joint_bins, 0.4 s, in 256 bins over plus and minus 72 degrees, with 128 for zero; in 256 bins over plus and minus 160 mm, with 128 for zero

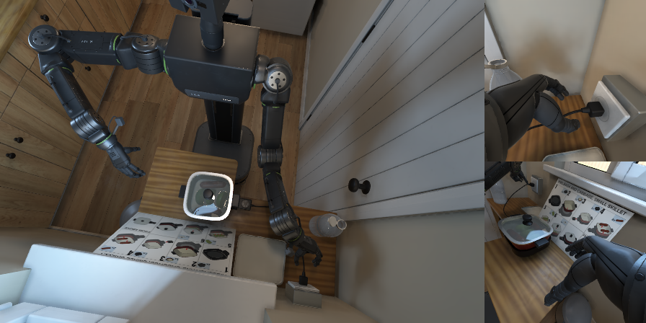R joints 102 91 -110 133 95 -42 22, 382 -227 195, -17 38 -91, 91 41 0, 81, tips 13 -10 103, 18 89 104, 3 89 105, -10 90 102, -24 88 86. L joints 35 6 9 88 -37 -81 96, 640 412 176, 69 11 -71, 16 -99 0, 48, tips 13 -9 104, 20 -70 105, 5 -70 105, -9 -34 56, -17 -33 50. Torso joints 760. Base. Camera 582 131 1007, -30 1 -95, -14 99 6

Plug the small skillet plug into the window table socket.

128 128 128 128 128 128 128 255 128 128 128 128 128 128 128 128 128 128 128 128 128 128 128 122 115 147 157 141 128 86 152 128 128 128 128 128 128 128 128 128 128 128 128 128 128 128 127 128 128 128
